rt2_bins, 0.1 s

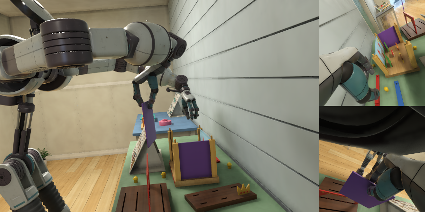R 544 -230 1151, 0 0 -100, -97 23 0, 0, tips 21 48 153, 30 67 154, 6 68 154. L 795 297 1003, 4 -13 -99, -30 94 -14, 44, tips 21 -25 153, 29 -90 154, 6 -90 154. Base. Camera 555 -1224 1252, 4 99 -11, 100 -5 -9

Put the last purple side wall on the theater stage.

0 137 138 128 128 129 118 255 128 128 128 128 128 128 128 128 128 128 128 128 128 128 128 160 128 128 128 128 128 128 128 128 128 128 128 128
